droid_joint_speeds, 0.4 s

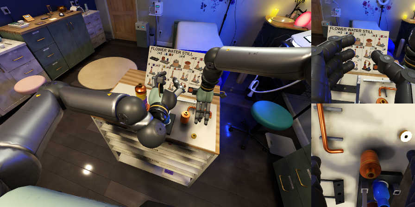R joints 106 13 -125 72 -64 24 -32, 633 -128 991, 0 0 -100, -100 -3 0, 126, tips 0 -76 145, 23 102 129, 0 74 147, -23 102 129. L joints 74 32 -83 139 -48 -107 -141, 538 42 1226, 100 -7 0, -7 -100 0, 24, tips 0 21 145, 23 -20 146, 0 -20 147, -23 -20 147. Torso joints 802. Base. Head 11 47. Camera 135 15 1528, 67 13 -73, 19 -98 0

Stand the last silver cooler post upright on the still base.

[-0.02, -0.04, -0.02, -0.08, 0.00, 0.03, -0.03, 0.00, 0.000, 0.000, 0.000, 0.000, 0.000, 0.000, 0.000, 0.000, 0.000, 0.000, 0.000, 0.000, 0.02, 0.01, -0.01, -0.02, -0.02, 0.04, 0.05, 0.81, 0.000, 0.000, 0.000, 0.000, 0.000, 0.000, 0.000, 0.000, 0.000, 0.000, 0.000, 0.000, 0.000, 0.079, 0.048, 0.000, 0.00, 0.00]
